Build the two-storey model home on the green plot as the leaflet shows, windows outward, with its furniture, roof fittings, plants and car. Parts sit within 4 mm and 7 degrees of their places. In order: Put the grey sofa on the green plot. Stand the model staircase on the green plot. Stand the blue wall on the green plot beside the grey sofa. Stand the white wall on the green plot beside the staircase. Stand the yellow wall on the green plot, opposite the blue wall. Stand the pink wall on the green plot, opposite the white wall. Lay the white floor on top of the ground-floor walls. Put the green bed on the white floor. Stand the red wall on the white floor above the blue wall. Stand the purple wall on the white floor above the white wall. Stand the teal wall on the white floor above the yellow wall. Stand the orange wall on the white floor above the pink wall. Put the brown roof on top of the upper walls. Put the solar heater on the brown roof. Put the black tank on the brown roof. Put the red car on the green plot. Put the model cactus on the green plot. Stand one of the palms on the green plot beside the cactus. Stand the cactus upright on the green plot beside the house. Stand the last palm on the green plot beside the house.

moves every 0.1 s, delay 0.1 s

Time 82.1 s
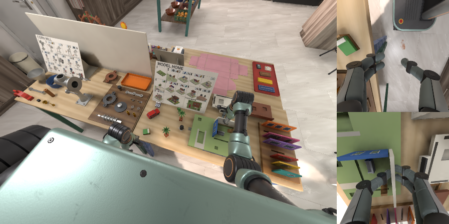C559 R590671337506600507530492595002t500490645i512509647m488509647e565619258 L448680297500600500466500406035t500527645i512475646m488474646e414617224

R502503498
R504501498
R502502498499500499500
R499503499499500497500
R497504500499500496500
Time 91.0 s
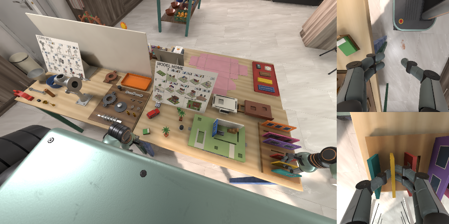C559 R660676272501600506529494595002t500490645i512510646m488509647e620597203 L448680297500600500466500406035t500527645i512475646m488474646e414617225

R499487499i500487494
R495478500500497499500
R477478501501484499500
R456483504501470499500
R442491508502460499500
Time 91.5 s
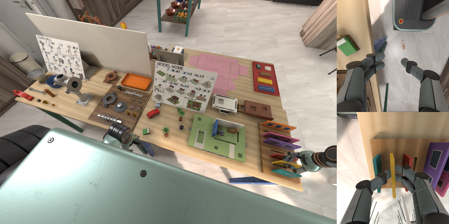C559 R656669272502600507520493598002t500490645i512510646m488509647e623590199 L448680297500600500466500406035t500527645i512475646m488474646e414617225

R440497513502457498500
R443500524503454498500
R453499535503455498500
R460499546503456497500
R466500551503460496500
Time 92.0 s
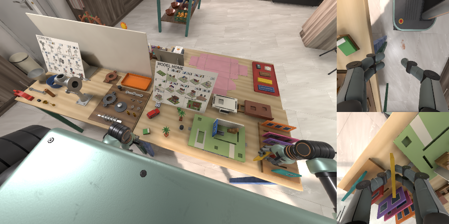C559 R627667283498599512443489581002t500490645i512510646m488509647e614602199 L448680297500600500466500406035t500527645i512475646m488474646e414617225

R473501548502465497500
R480502540502471497500
R487503528502480498500
R491505517502487498500
R496504508501493499500
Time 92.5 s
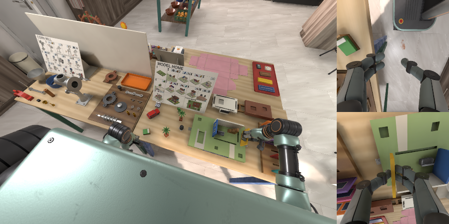C559 R614668306495599514407491535002t500490645i512510646m488509647e595620222 L448680297500600500466500406035t500527645i512475646m488474646e414617224

R499502502
R500501500
R500500499501500499500
hold
R500499499
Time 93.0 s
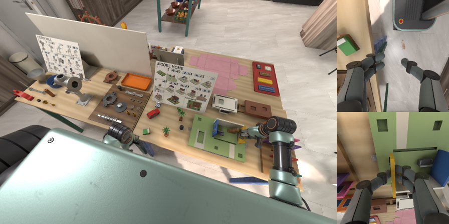C559 R613670309496599514405492529002t500490645i512510646m488509647e592621225 L448680297500600500466500406035t500527645i512475646m488474646e414617224

R500499499500500500500
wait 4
R500499499
hold
R500499499
hold
hold
R501500501499500500500
R502501503
